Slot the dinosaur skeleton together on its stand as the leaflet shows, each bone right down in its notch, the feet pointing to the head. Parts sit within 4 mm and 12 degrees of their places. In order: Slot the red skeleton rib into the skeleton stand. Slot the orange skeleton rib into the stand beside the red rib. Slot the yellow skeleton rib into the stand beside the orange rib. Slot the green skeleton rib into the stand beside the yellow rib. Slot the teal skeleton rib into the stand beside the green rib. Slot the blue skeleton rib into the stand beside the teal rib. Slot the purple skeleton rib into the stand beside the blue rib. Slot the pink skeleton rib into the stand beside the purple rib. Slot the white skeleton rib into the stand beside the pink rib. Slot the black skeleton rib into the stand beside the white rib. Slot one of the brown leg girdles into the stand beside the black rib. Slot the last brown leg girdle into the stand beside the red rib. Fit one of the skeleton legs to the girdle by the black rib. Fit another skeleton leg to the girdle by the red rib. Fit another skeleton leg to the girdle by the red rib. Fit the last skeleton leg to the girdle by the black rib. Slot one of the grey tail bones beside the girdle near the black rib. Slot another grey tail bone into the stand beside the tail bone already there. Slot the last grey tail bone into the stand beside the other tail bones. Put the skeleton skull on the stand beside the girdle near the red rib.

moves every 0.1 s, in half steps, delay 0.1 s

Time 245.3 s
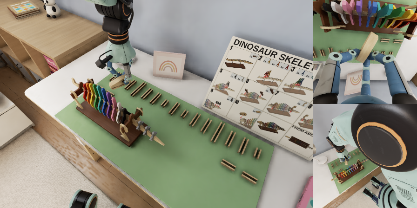C551 R469608369495600499455498589012t500478646i506508643m494508643e452494302

R432496541498556503500
R433496540498556503500
R434498538496556505500
R433498540495556504500
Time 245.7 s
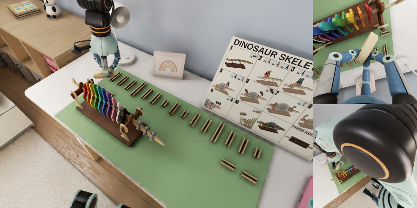C551 R454607378493600500496500600012t500478646i506508643m494508643e447496306

R430496540496554502500
R427494538496554502500
R424494531495554504500
R421494508498548503500
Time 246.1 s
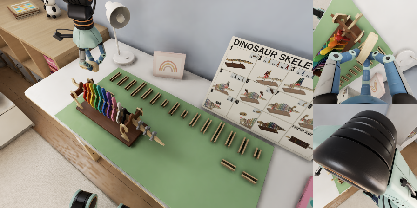C551 R441607385491600499532504595012t500478646i506508643m494508643e441500311

R416496482499540502500
R424502461499524502500
R446508452
R471514466
